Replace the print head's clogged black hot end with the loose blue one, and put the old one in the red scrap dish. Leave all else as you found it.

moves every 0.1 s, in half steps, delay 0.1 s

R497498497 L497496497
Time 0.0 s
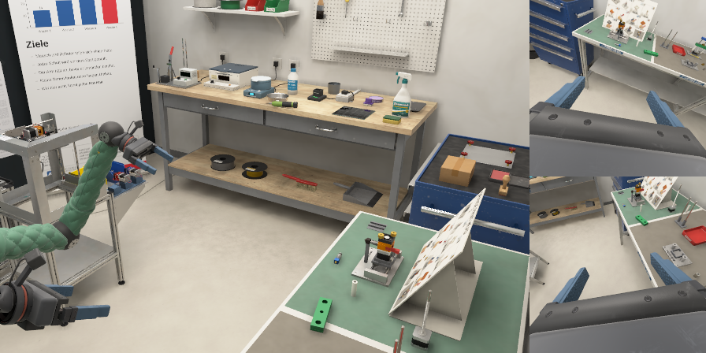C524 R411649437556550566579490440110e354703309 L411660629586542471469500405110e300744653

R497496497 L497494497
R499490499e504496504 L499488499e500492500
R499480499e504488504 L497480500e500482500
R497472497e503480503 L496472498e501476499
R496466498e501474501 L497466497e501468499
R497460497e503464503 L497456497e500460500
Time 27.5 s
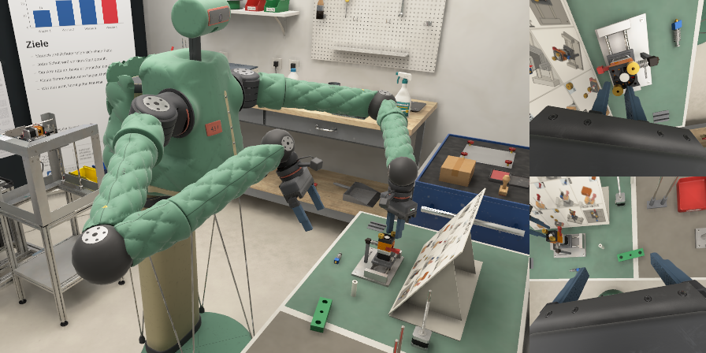C524 R531653526547587482465500406110e413632454 L600694573500600500457500590027e608622698

L500496503500612500500e502490490
L497496503500614500500
L499496501500614500500
L500498503500612500500
L500498503500612500500e502490493
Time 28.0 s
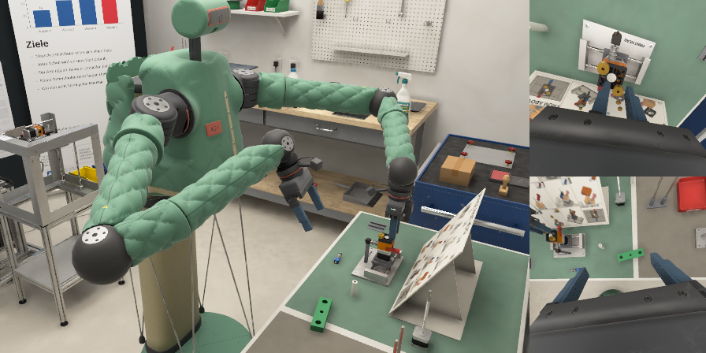C524 R531653526547587482465500406110e413632454 L599694573500600500556500583027e609619698

L498496504500610500500
L500496503500600500473
L498498504500562500500
L498498504500524500500
hold
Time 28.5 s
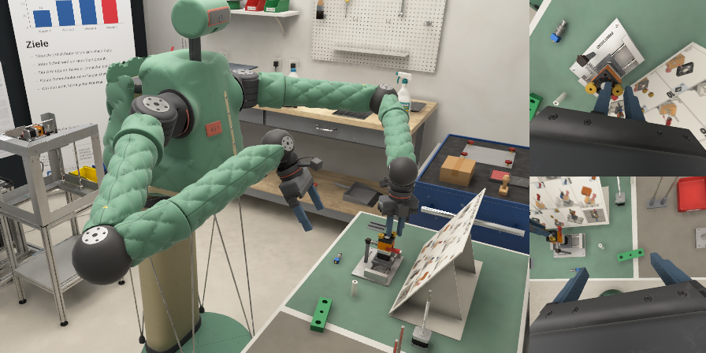C524 R531653526547587483465500406110e413632454 L600694573500600500600500508017e609617698

hold
hold
hold
L499498501500454500504
L499498501500408500500
L500498503500392500500e499512490
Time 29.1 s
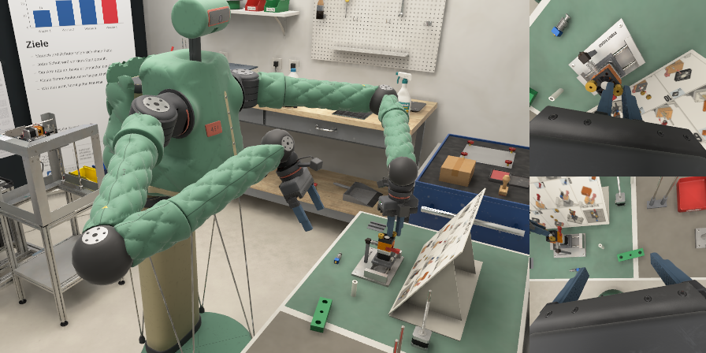C524 R531653526547587482465500406110e413632454 L599694573500600500596500529017e609617698

L500498503499390501500
L499498501499388499500
L499498501500388500500
L500498503499390501500e499514493
L500498503499390501500
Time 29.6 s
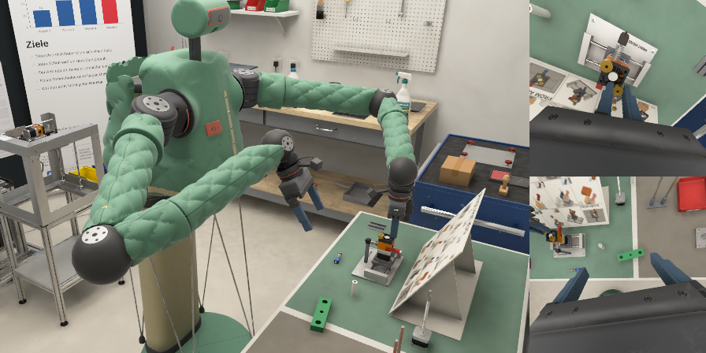C524 R531653526547587483465500406110e413632454 L600694573500600500524500597017e608620698

L500498503500386500500
L499498501500386500500
L500498503499388499500
L500498503499388499500
L500498503499388501500e499512493
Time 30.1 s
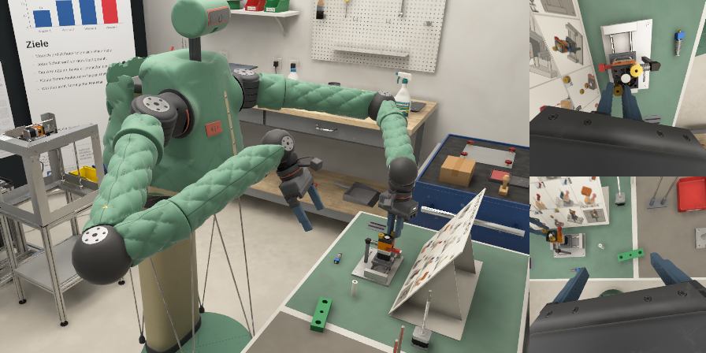C524 R531653526547587483465500406110e413632454 L600694573500600500429500570017e608623698

L499498501499386501500
L499498501500388500500
L498498504500388500500
L500498503500388500500
L499498501500390500500
